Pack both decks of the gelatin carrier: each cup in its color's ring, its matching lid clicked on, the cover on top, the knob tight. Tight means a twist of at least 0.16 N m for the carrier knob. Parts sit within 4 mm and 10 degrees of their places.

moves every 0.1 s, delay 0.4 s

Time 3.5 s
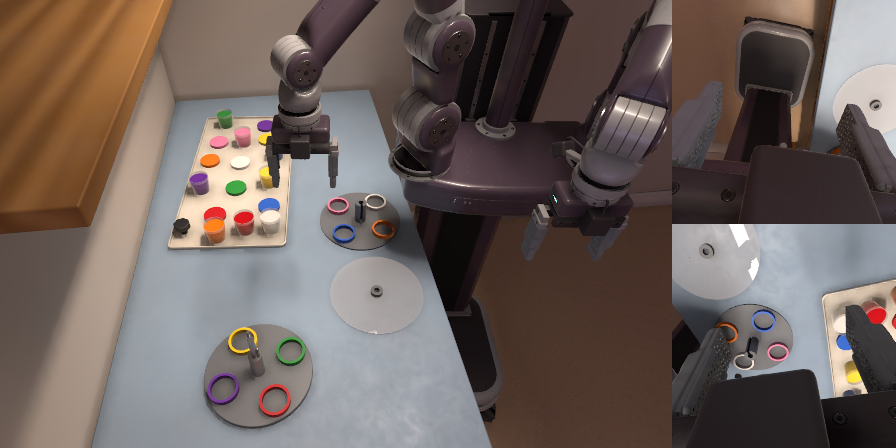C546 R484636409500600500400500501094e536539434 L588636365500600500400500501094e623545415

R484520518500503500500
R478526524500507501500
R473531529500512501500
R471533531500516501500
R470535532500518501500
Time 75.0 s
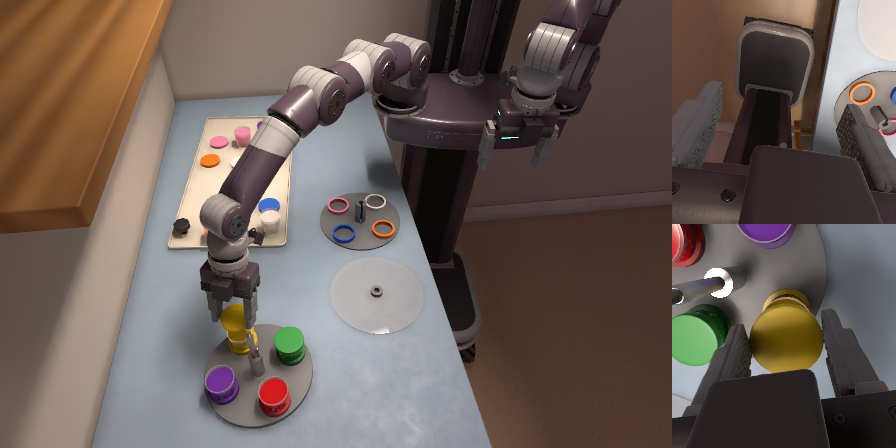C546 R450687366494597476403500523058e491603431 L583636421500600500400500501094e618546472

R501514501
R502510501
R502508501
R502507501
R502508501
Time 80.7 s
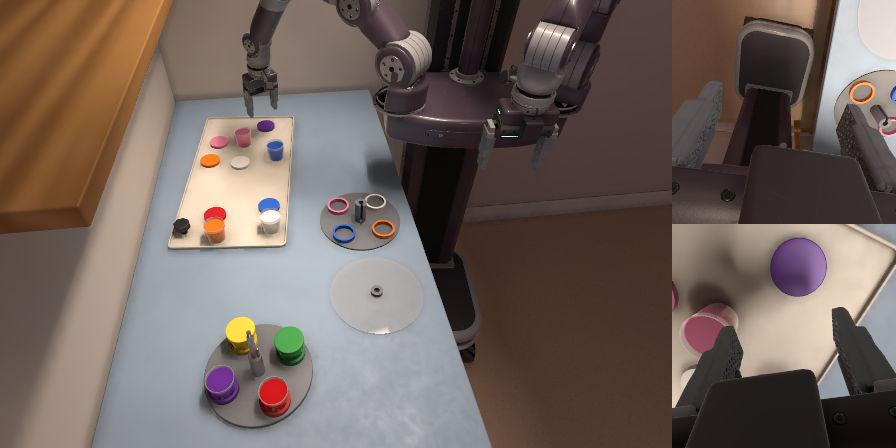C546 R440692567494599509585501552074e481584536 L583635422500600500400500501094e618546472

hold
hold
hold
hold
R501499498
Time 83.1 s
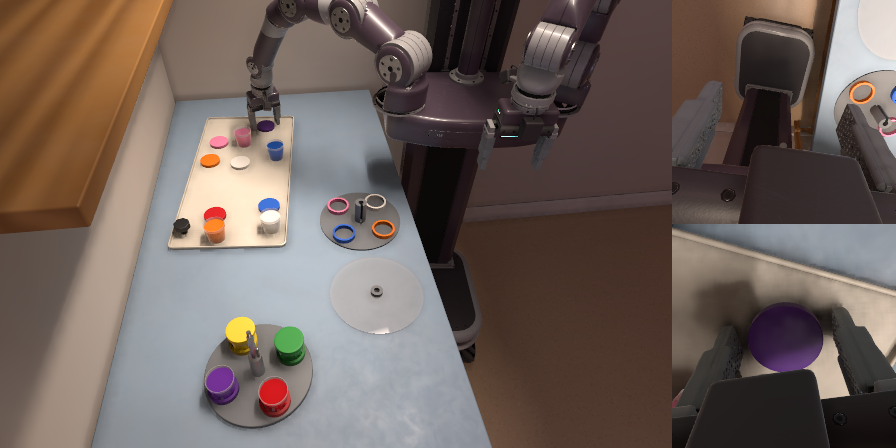C546 R439711573494599511589500545074e478600540 L583635422500600500400500501094e618546472

hold
R501498499
R501493499
R501486500
R499476502
R495470505
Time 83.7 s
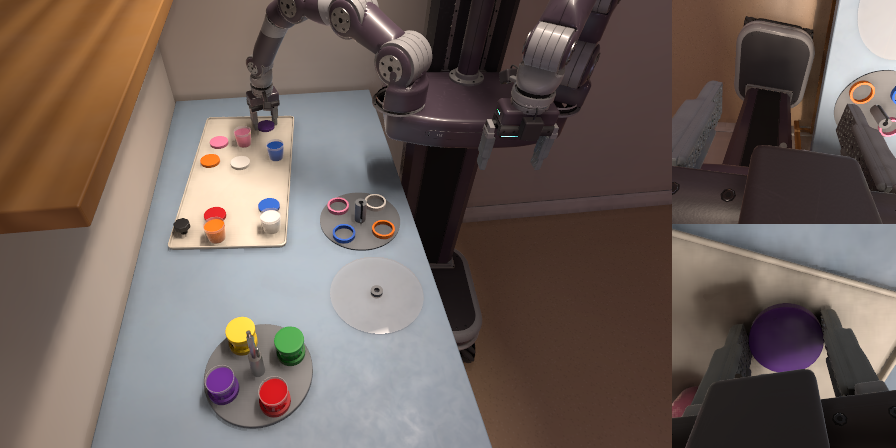C546 R439711573494599511589500545058e477600540 L583636422500600500400500501094e618546472

R486468512
R477471519
R475479520
R478486517
R485491512
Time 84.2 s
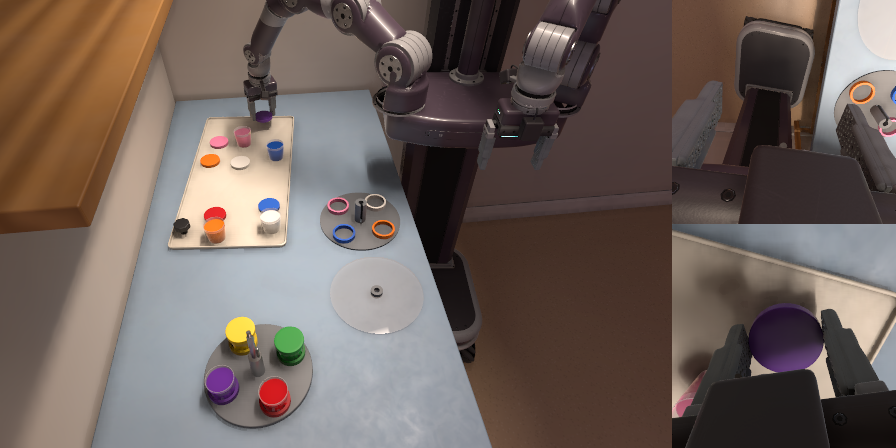C546 R435698576494599511589500545058e479593539 L583636421500600500400500501094e618546472

R491494507
R496496503
hold
hold
hold
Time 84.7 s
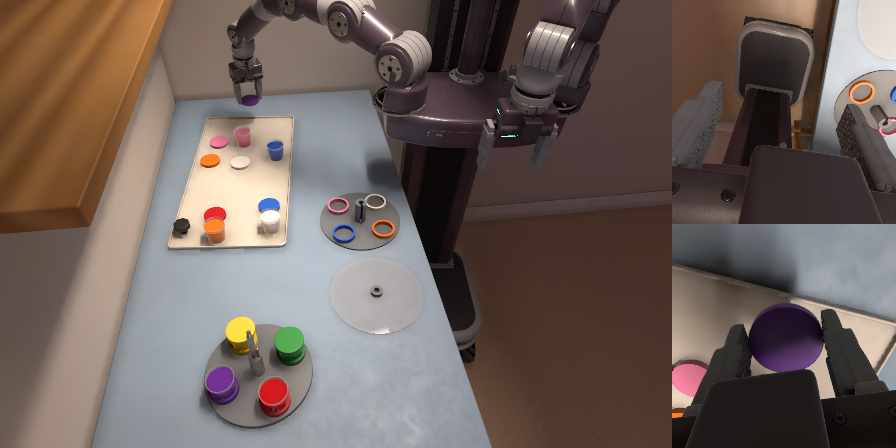C546 R426693583495599510589500545058e477599541 L583635422500600500400500501094e618546472

B502501500
B510503500
B521507500
B533510500
B543514501
B551516501
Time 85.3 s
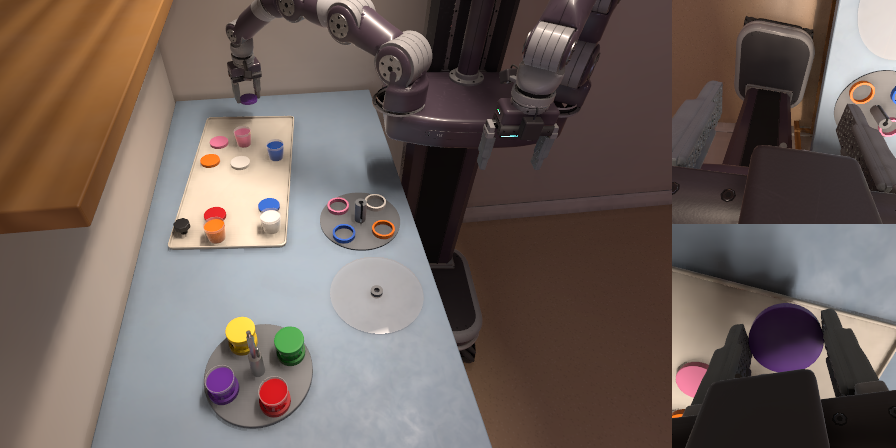C546 R426693582494599510589500545058e477600540 L584635420500600499400500501094e618546470

B557519500
B562520500
B565521501
B564520501
B562520501
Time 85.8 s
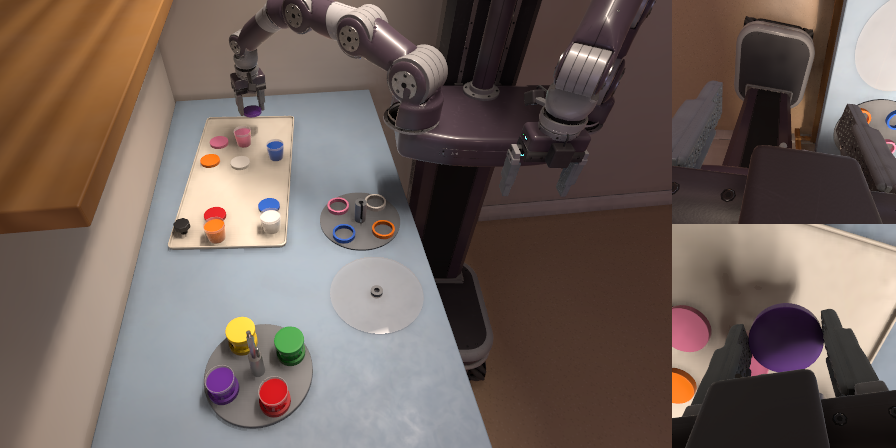C546 R433692559494599511589500545058e484599516 L591636397500600500400500501094e626546447

B557518500
R501500501 B551516500
B542514500
B533511501
B522507501
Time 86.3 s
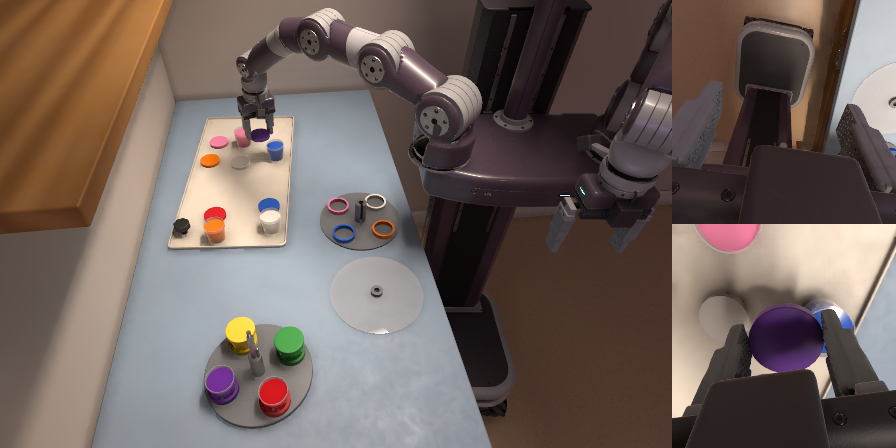C546 R444692522494599511589500545058e494600483 L602636361500600500400500501094e636546414

B511503500
hold
hold
hold
hold
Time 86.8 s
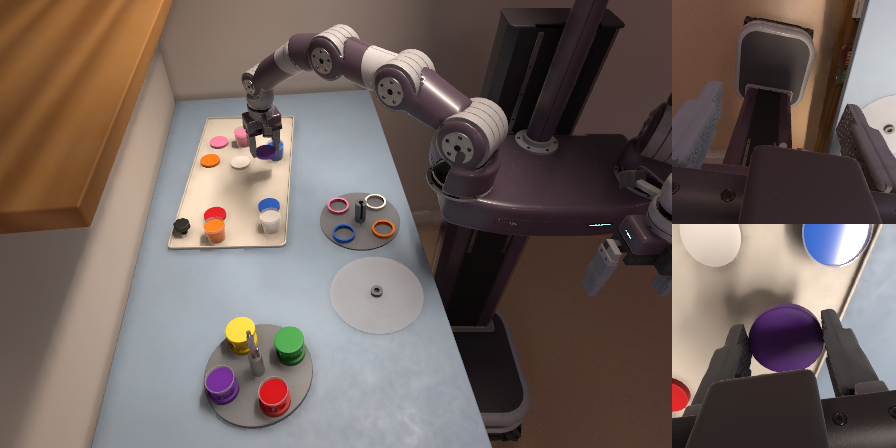C546 R448692509494599511589500546058e499600468 L606636348500600500400500500094e641546399

hold
hold
hold
hold
R501498490
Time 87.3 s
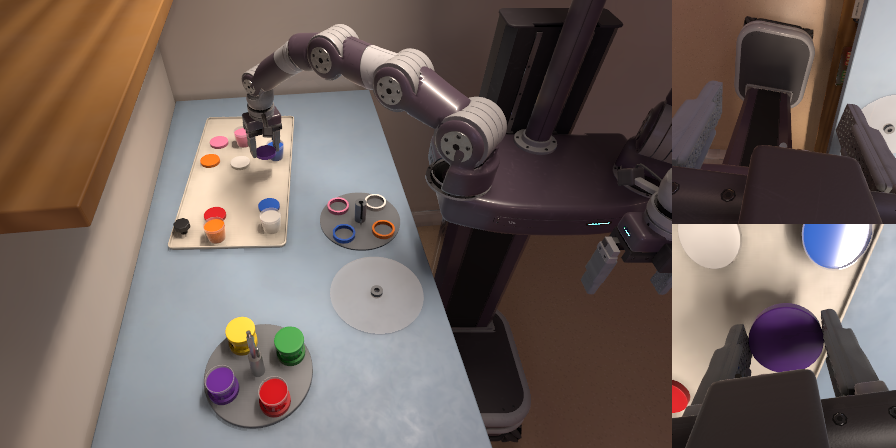C546 R448692510494599511589500546058e499600468 L606636349500600500400500500094e641546399

R501497479
R500496466501498500500
R500496455500495500500
R499496447500493500500
R498495443499491499500
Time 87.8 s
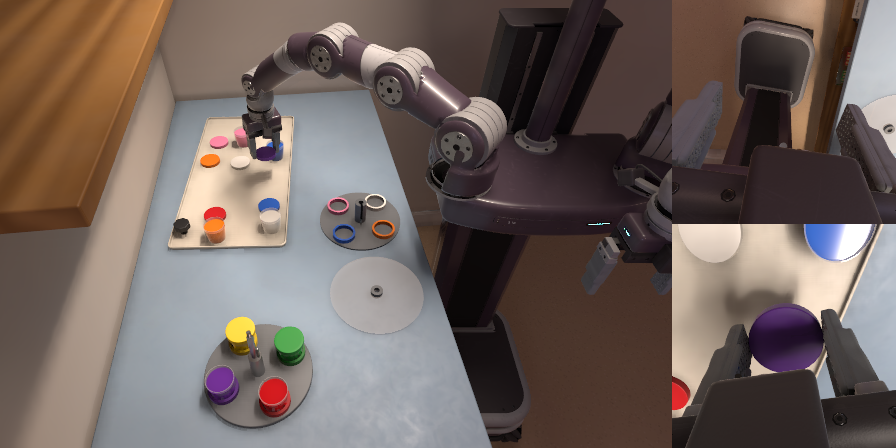C546 R448692506494599511589500546058e499597466 L606635349500600500400500500094e641546399

R497494442499489499500
R497494443499489500500
R498495444499489500500
R500495443499489500500
R501496444499489500500
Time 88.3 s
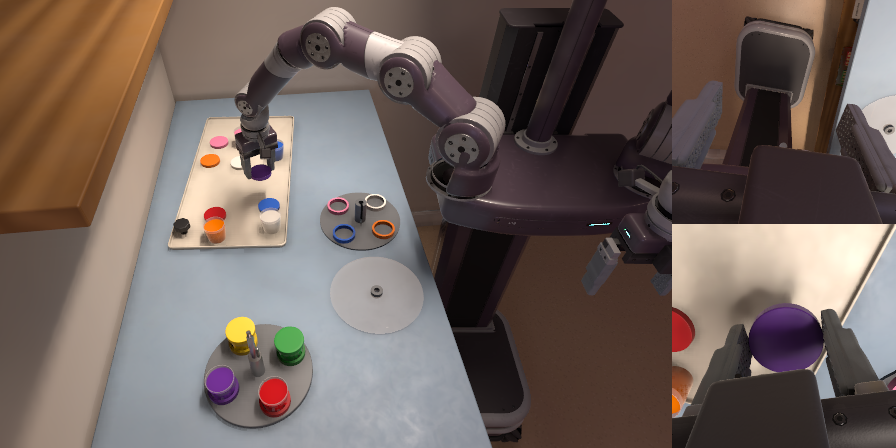C546 R447690480493599511582500557058e496585452 L606636349500600500400500500094e641546399

R500496444499490500500
R499496444500490499500
R497495443500489500500
R499495443499489500500
R500495443499489500500
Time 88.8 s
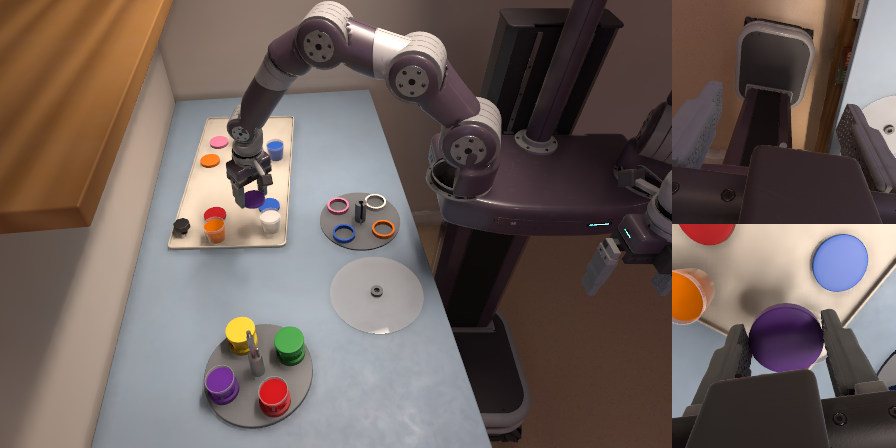C546 R446689451491599509570500572058e495578436 L606636348500600500400500500094e641546399

R500496443499489500500
R500496443499489500500
R499496443499489500500
R499495443499489500500
R498495444499489500500
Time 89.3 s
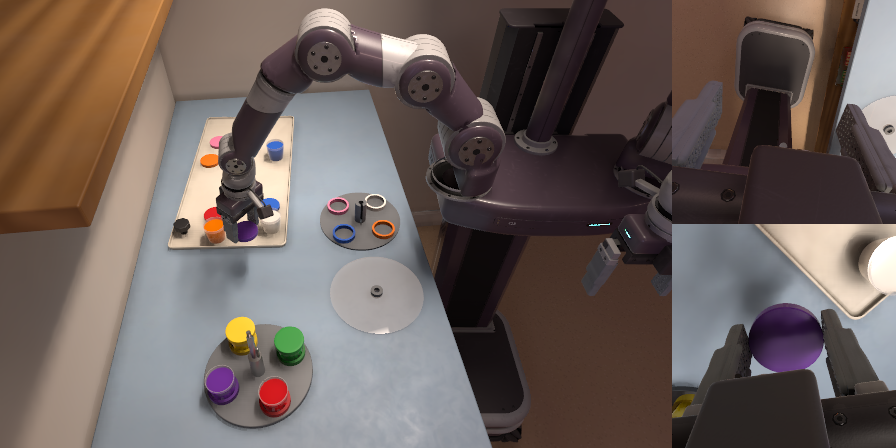C546 R445687418489599507553499585058e496576418 L606636348500600500400500500094e641546399

R498496444499489500500
R498497444499489500500
R498497443499489500500
R498496443499489500500
R498495442499489500500
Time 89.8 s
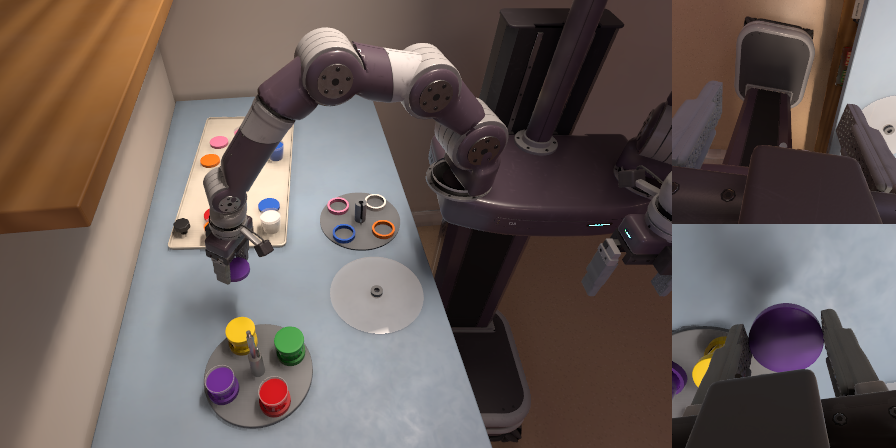C546 R444685391489599505537499593058e497577402 L606636348500600500400500500094e641546399

R499496444499490500500
R499497447499490500500
R499501452499490500500
R499505459499491501500
R500509472499494501500
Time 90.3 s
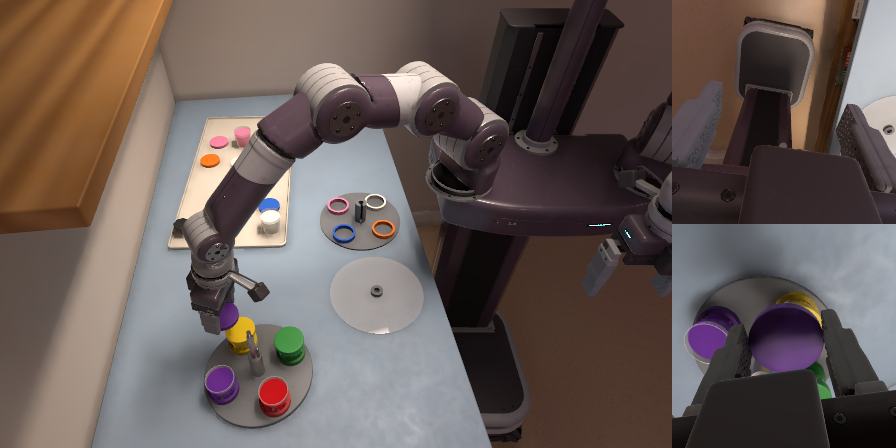C546 R443683359488599503517499599058e498584386 L606636348500600500400500500094e641546399

R500509484
R500506493
R500501498500499500500
hold
hold
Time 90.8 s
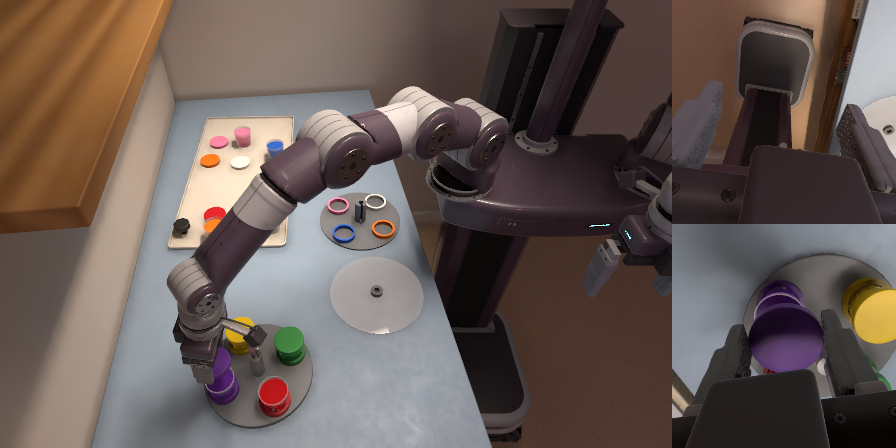C546 R443687343488599501506500600058e499595377 L606636348500600500400500500094e641546399

hold
hold
R501498502
hold
R501498502
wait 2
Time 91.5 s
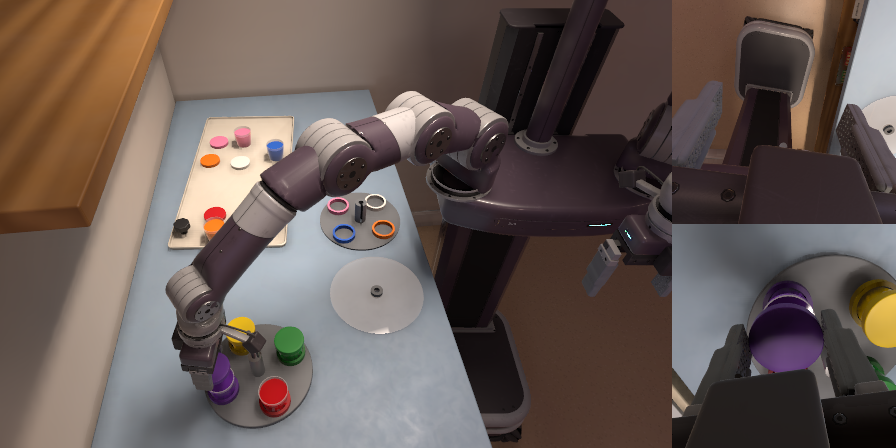C546 R443687342488599501506500600058e499596377 L606636348500600500400500500094e641546399

R503507501
R504515501
R504520501499500501500
R502519500
R501515501
R501510501500500500500
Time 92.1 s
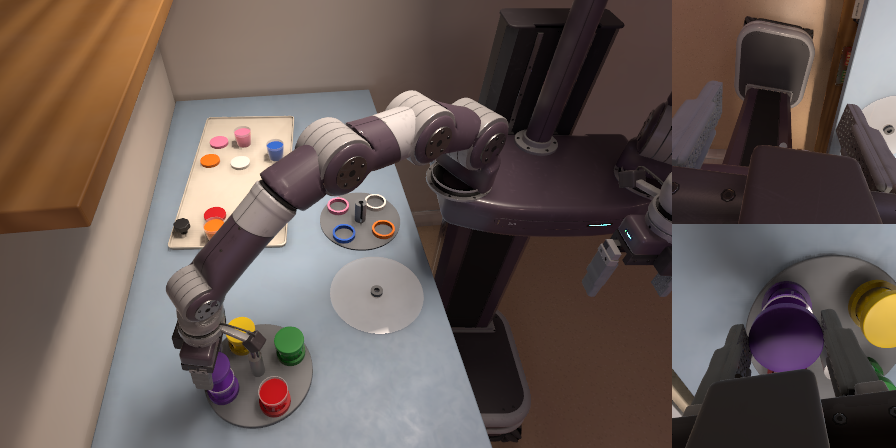C546 R443691343488599501506499600058e498597376 L606636348500600500400500500094e641546399

R501508501
R501507501
R501507501
R501509502
hold
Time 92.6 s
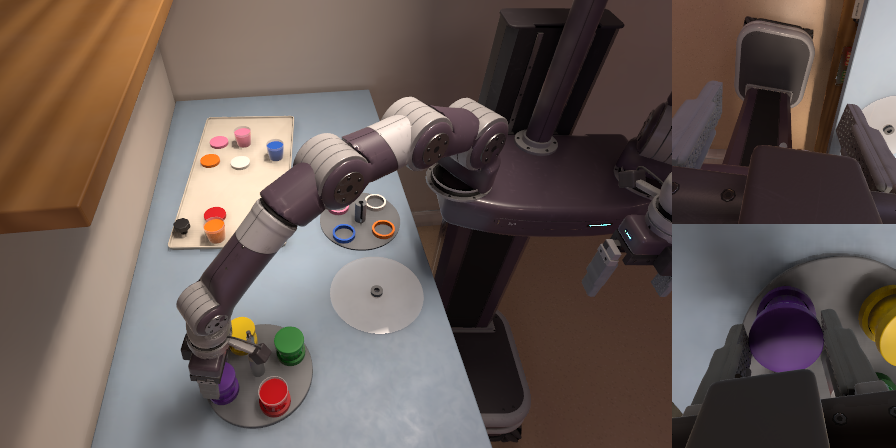C546 R443698343488599501506500600058e498603376 L606636348500600500400500500094e641546399

hold
R501506501
R501503501500500500516
hold
hold
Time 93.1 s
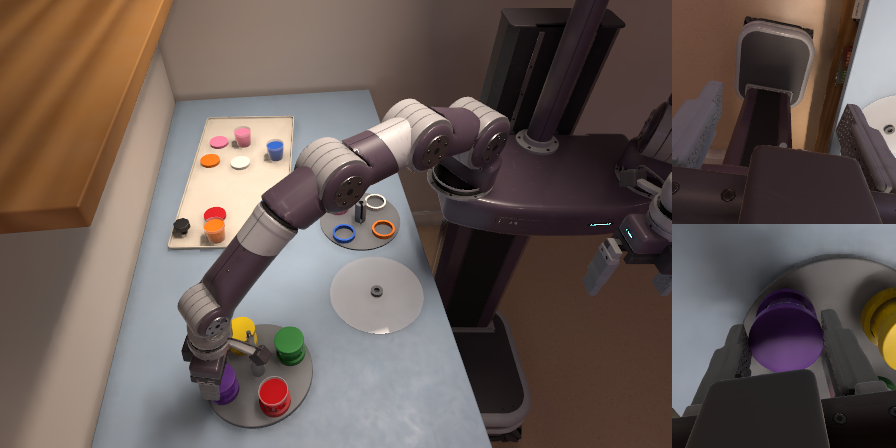C546 R443699343487599500506500600058e497604376 L606636348500600500400500500094e641546399

hold
R502495501
R502488501500500500500
R501481504
R498476516500501500500
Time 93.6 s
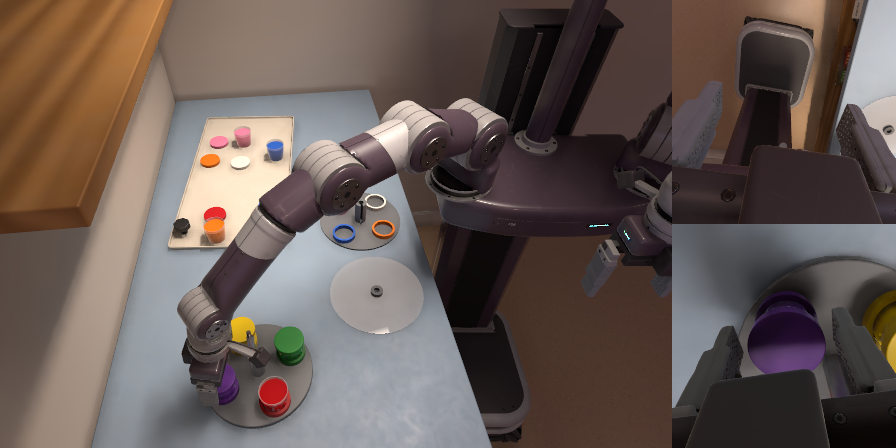C546 R443700343487599501506500600074e497604376 L606636348500600500400500500094e641546399

R494475530500503501500
R490481543500504501500
R489490551500505501500
R488497555501506501500
R488499557501506501500
